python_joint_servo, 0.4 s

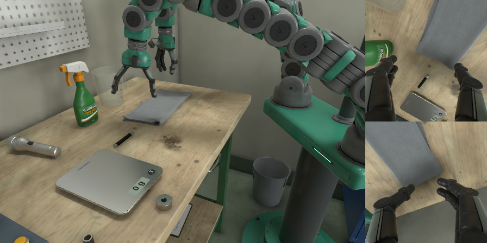R joints 44 7 -23 16 41 29 35, 609 -339 119, 0 0 -100, 50 -87 0, 44, tips 0 -31 146, 12 30 147, -12 30 147. L joints -31 20 4 3 -4 32 12, 757 -103 120, 15 -8 -99, -97 17 -16, 119, tips 0 69 148, 12 -67 149, -12 -68 148. Camera 749 706 422, -17 -86 -48, -98 20 -1
right.servo_j([0.765, 0.128, -0.394, 0.272, 0.717, 0.514, 0.617])
right.gripper.move(0.044)
right.move_thumb(0.000, -0.031, 0.146)
right.move_index(0.012, 0.030, 0.147)
right.move_middle(-0.012, 0.030, 0.147)
left.servo_j([-0.539, 0.344, 0.077, 0.059, -0.063, 0.566, 0.215])
left.gripper.move(0.119)
left.move_thumb(0.000, 0.069, 0.148)
left.move_index(0.012, -0.067, 0.149)
left.move_middle(-0.012, -0.068, 0.148)

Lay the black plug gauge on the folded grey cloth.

right.servo_j([0.770, 0.128, -0.391, 0.271, 0.712, 0.516, 0.611])
left.servo_j([-0.528, 0.342, 0.079, 0.064, -0.059, 0.562, 0.175])
left.gripper.move(0.126)
left.move_thumb(0.000, 0.072, 0.146)
left.move_index(0.012, -0.071, 0.147)
left.move_middle(-0.012, -0.071, 0.147)
